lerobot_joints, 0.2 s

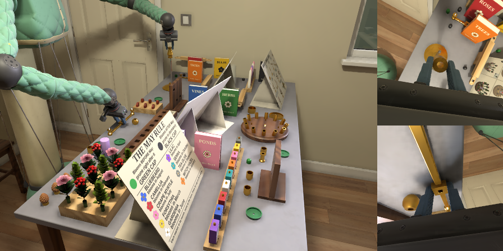R joints 42 54 -92 110 -125 37 -17, 524 -171 17, 9 46 -88, -98 20 0, 28. L joints 65 54 -81 108 57 -107 -32, 709 375 302, -4 47 -88, 100 8 0, 28. Torso joints 936. Base. Camera 1042 -1545 750, -9 88 -47, 99 11 0
{"right_j1.pos": 42.4, "right_j2.pos": 54.2, "right_j3.pos": -92.4, "right_j4.pos": 110.1, "right_j5.pos": -125.2, "right_j6.pos": 36.5, "right_j7.pos": -17.3, "right_grip.pos": 25, "left_j1.pos": 64.6, "left_j2.pos": 53.8, "left_j3.pos": -81.3, "left_j4.pos": 108.0, "left_j5.pos": 57.0, "left_j6.pos": -106.9, "left_j7.pos": -32.3, "left_grip.pos": 25, "t1.pos": 935.6, "forward.pos": 0.0, "left.pos": 0.0, "turn_left.pos": 0.0}

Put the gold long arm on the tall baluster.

{"right_j1.pos": 42.4, "right_j2.pos": 54.2, "right_j3.pos": -92.4, "right_j4.pos": 110.1, "right_j5.pos": -125.1, "right_j6.pos": 36.5, "right_j7.pos": -17.4, "right_grip.pos": 17, "left_j1.pos": 64.6, "left_j2.pos": 54.3, "left_j3.pos": -81.2, "left_j4.pos": 108.2, "left_j5.pos": 56.9, "left_j6.pos": -106.8, "left_j7.pos": -32.6, "left_grip.pos": 17, "t1.pos": 935.8, "forward.pos": 0.1, "left.pos": 0.0, "turn_left.pos": 0.0}
